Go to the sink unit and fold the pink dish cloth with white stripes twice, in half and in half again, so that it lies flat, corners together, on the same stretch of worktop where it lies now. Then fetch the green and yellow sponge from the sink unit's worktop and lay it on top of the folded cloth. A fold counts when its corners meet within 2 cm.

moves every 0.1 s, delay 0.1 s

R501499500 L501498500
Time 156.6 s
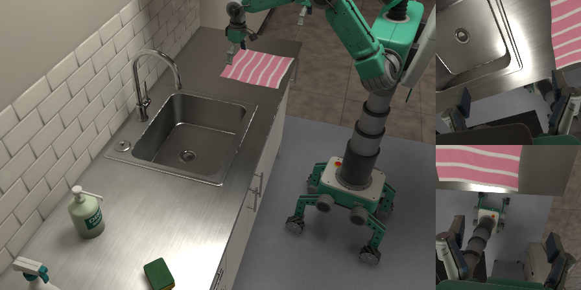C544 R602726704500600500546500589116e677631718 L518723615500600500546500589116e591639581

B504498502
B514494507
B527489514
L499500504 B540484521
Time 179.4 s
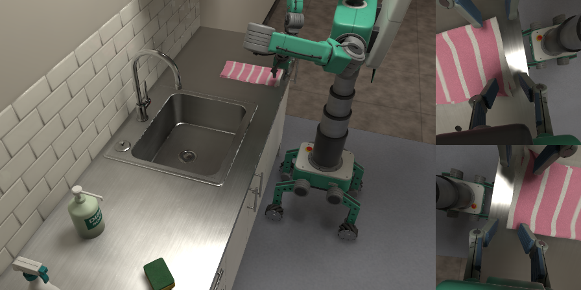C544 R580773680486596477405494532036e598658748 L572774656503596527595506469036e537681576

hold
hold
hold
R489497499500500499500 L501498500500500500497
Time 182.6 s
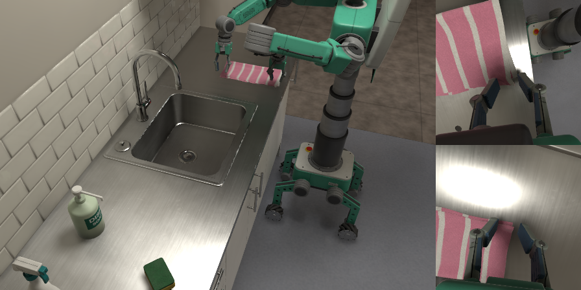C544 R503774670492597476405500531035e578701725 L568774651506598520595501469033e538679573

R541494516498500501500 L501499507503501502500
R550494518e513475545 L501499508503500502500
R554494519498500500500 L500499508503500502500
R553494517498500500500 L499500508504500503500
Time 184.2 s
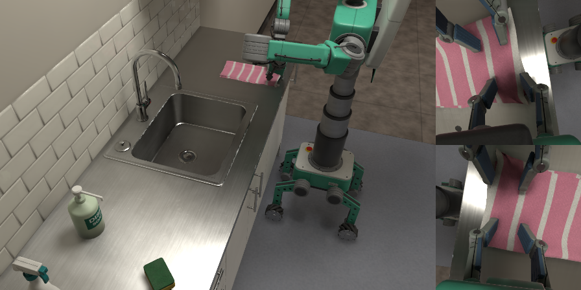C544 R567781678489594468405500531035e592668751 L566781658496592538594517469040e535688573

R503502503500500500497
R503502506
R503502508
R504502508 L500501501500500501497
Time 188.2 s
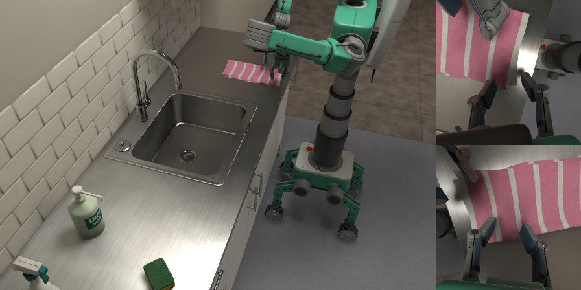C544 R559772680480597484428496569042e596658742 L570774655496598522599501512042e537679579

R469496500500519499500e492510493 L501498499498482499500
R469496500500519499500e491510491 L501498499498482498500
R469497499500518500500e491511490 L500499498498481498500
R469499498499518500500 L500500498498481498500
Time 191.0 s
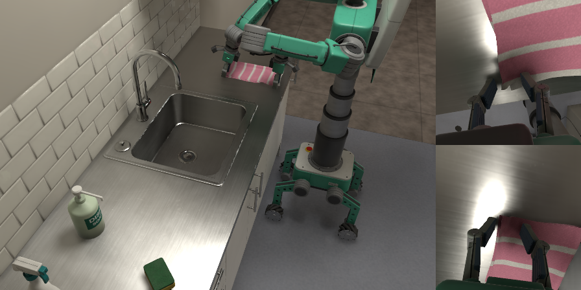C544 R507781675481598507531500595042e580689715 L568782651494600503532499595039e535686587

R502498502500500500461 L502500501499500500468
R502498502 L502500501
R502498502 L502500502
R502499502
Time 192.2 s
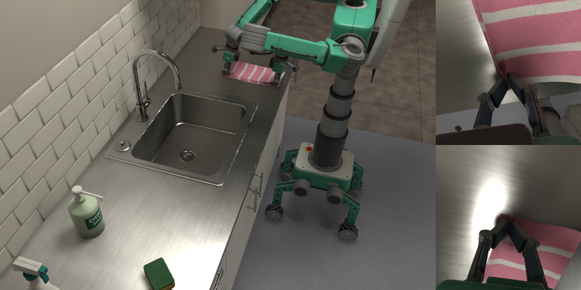C544 R507781676481598507531500595003e580689716 L568782652494600502532500595003e535687588

hold
hold
hold
hold
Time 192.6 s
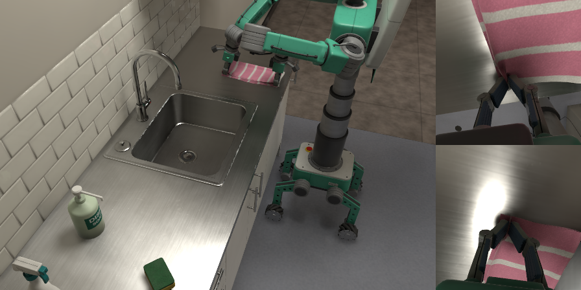C544 R507781676481598507531500595003e580689716 L568782652494600502532500595003e535687588

hold
hold
hold
hold
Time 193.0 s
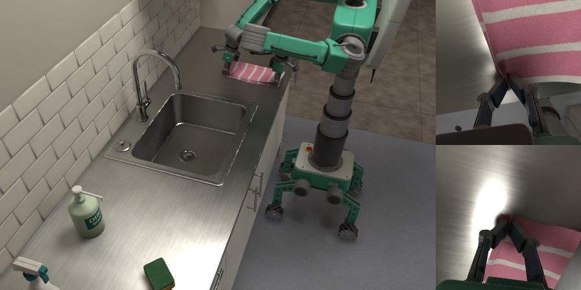C544 R507781676481598507531500595003e580689716 L568782652494600502532500595003e535687588

hold
hold
hold
hold
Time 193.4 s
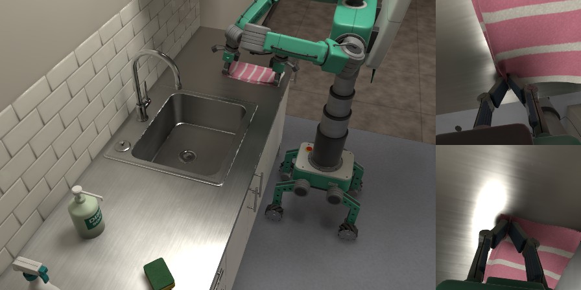C544 R507781676481598507531500595003e580689716 L568782652494600502532500595003e535687588

hold
hold
hold
hold
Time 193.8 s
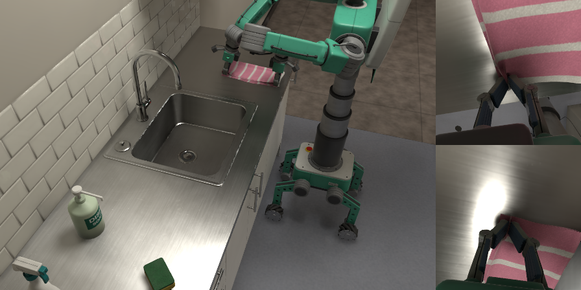C544 R507781676481598507531500595003e580689716 L568782652494600502532500595003e535687588

hold
hold
hold
hold
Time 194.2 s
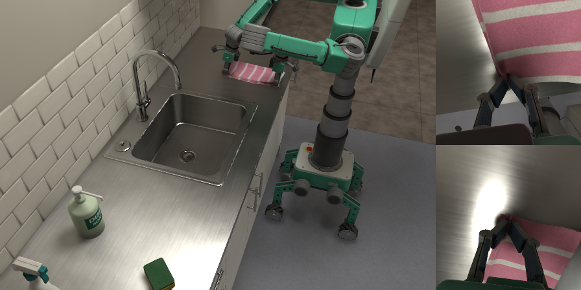C544 R507781676481598507531500595003e580689716 L568782652494600502532500595003e535687588

hold
hold
hold
hold
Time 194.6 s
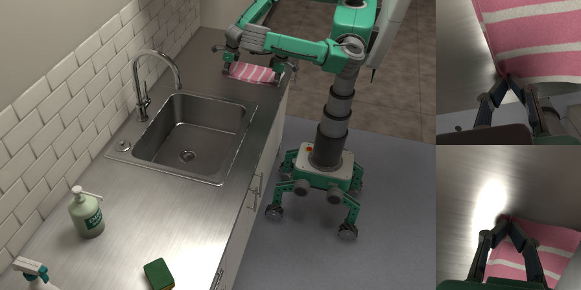C544 R507781676481598507531500595003e580689716 L568782652494600502532500595003e535687588

hold
hold
hold
hold
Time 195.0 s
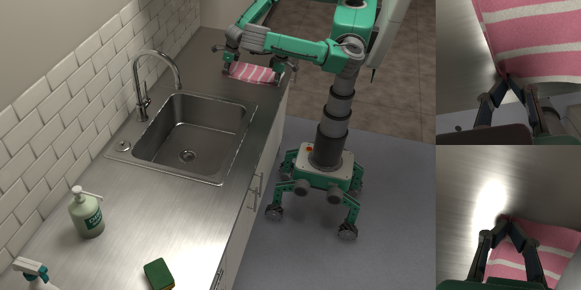C544 R507781676481598507531500595003e580689716 L568782652494600502532500595003e535687588

hold
hold
hold
hold
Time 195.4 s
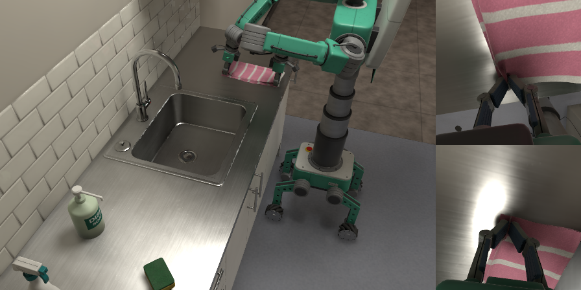C544 R507781676481598507531500595003e580689716 L568782652494600502532500595003e535687588

R503488505 L503490504
R504478509 L505480508
R506474514 L506475514e503489505
R507477516e504486516 L507477516
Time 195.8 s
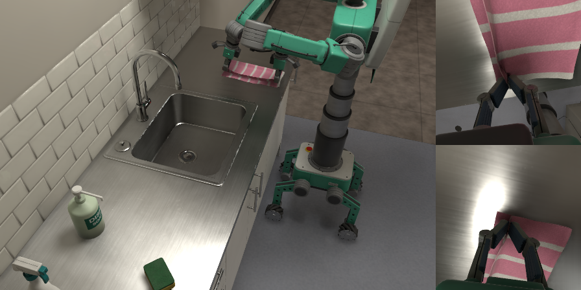C544 R508776678480598507531500595003e581685718 L569777654494600502532500595003e535684589

R505485511e502494511 L504485511
L502494505
R501499500
hold
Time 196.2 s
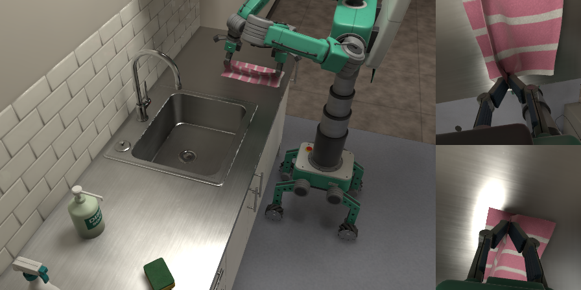C544 R509771682481598507531500595003e582680722 L570772658494600502532500595003e536681591

hold
hold
hold
hold
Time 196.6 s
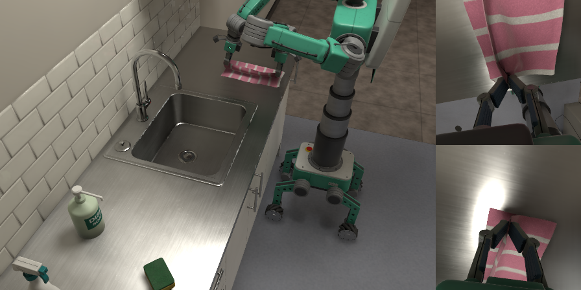C544 R509771682481598507531500595003e582680722 L570772658494600502532500595003e536681591

hold
hold
hold
hold
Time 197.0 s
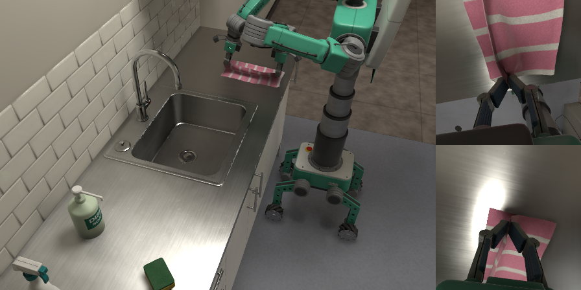C544 R509771682481598507531500595003e582680722 L570772658494600502532500595003e536681591

hold
hold
hold
hold
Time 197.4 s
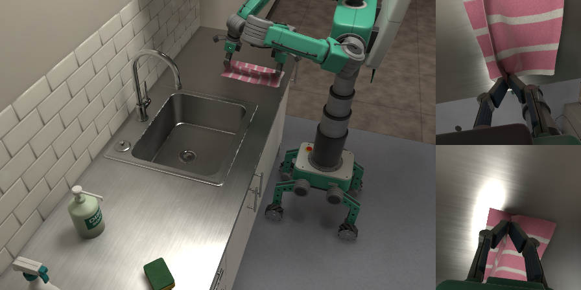C544 R509771682481598507531500595003e582680722 L570772658494600502532500595003e536681591

hold
hold
hold
hold
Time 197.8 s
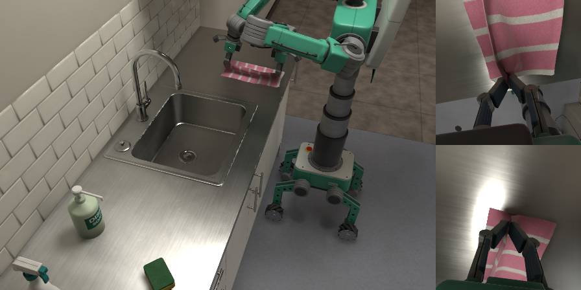C544 R509771682481598507531500595003e582680722 L570772658494600502532500595003e536681591

hold
hold
hold
hold
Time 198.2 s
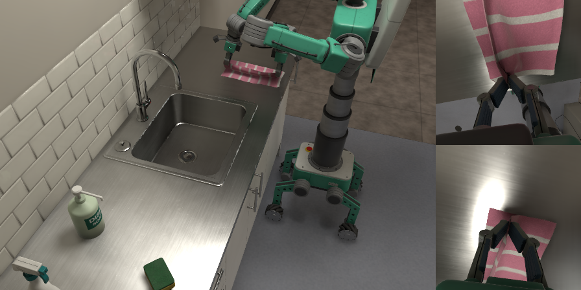C544 R509771682481598507531500595003e582680722 L570772658494600502532500595003e536681591

hold
hold
hold
hold
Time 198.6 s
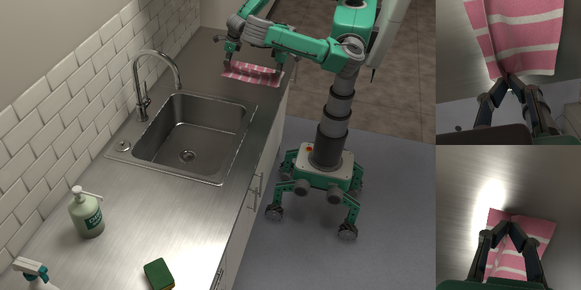C544 R509771682481598507531500595003e582680722 L570772658494600502532500595003e536681591

hold
hold
hold
hold
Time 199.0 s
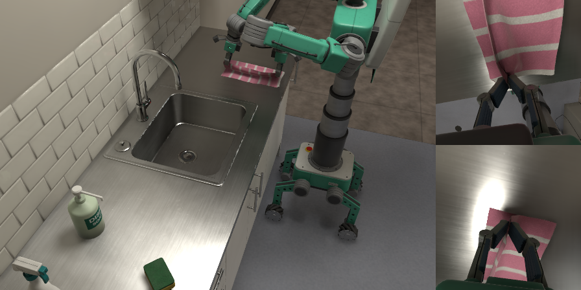C544 R509771682481598507531500595003e582680722 L570772658494600502532500595003e536681591

hold
hold
R505488511500500501500 L505488510500500501500
R509477522 L509477521
